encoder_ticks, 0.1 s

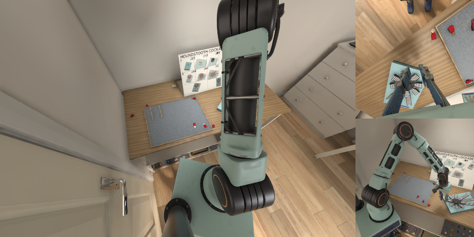R joints -24 42 -41 117 55 31 114, 494 -83 95, 14 -3 -99, -18 98 -6, 30. Torso joints 430. Base. Camera -14 149 731, 50 11 -86, 22 -98 0
1779,2530,1583,3377,2672,2405,3347,30,430,0,0,2048

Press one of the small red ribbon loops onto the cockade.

1667,2513,1556,3429,2602,2422,3351,30,429,0,0,2048
